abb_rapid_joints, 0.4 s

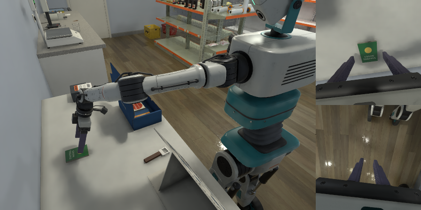R joints 83 42 -90 112 -96 89 -109, 410 -159 928, -1 -1 -100, 1 100 -1, 34. L joints 77 85 -106 61 82 -58 75, 331 775 847, -1 35 -94, -100 -1 0, 98. Torso joints 405. Base. Camera -416 687 1522, 75 -33 -58, -41 -91 -1
T_ROB_R: MoveAbsJ [82.9,41.7,-89.5,111.9,-96.0,88.6,-109.4], vmax, fine, tool0;
T_ROB_R: g_MoveTo 33.7;
T_ROB_L: MoveAbsJ [77.2,84.6,-105.7,61.1,81.9,-57.7,74.7], vmax, fine, tool0;
T_ROB_L: g_MoveTo 97.8;
Set_torso [404.6];
Set_base [0.0,0.0,0.0];

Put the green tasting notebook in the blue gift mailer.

T_ROB_R: MoveAbsJ [82.9,41.7,-89.5,111.8,-96.0,88.6,-109.4], vmax, fine, tool0;
T_ROB_L: MoveAbsJ [71.2,79.4,-106.4,49.5,93.2,-52.7,65.3], vmax, fine, tool0;
Set_base [0.3,0.0,0.0];
